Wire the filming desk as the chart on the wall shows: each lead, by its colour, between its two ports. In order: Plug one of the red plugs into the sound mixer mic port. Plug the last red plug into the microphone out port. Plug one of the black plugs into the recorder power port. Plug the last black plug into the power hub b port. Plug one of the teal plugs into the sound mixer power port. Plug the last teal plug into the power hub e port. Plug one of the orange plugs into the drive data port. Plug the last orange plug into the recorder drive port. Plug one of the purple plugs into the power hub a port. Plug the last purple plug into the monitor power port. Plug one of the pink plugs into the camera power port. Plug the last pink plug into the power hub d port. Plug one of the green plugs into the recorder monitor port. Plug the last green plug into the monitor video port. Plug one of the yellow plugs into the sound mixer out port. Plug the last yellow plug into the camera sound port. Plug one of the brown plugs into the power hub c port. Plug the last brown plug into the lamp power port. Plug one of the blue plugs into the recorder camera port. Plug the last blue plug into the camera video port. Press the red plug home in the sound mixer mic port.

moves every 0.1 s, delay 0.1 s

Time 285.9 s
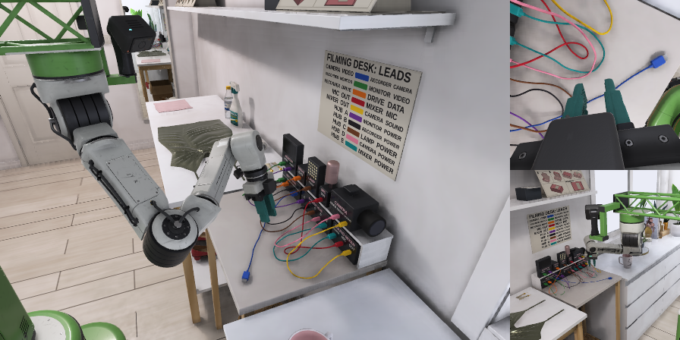C528 R509641433524595480437500422027e456602370

R493503484501515502500e497487488
R493504485501515501500e497487488
R493505486501514501500e497487488
R493505486501514501500e498487489
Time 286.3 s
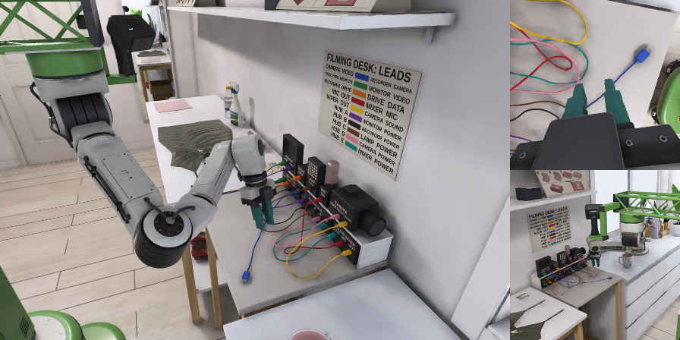C528 R507643426518596477422500438027e454597365

R494505487501515501500e498487490
R494506488501515501500e499488491
R493508489501515501500e498488491
R492508489501515500500e498488491
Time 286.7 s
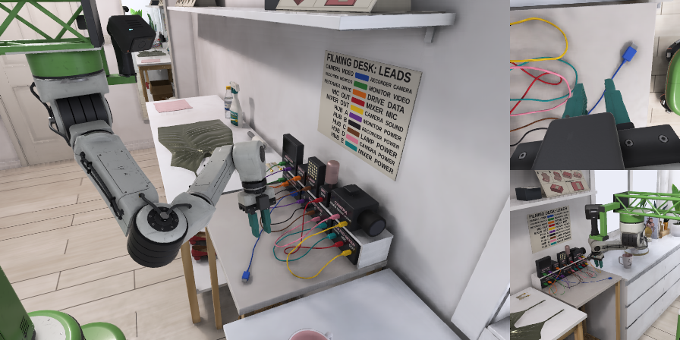C528 R504646421512596475410500457027e454592361

R493509489501515500500e497489492
R493509488501515500500
R493510489501515500500
R492511490500515500500e491509497
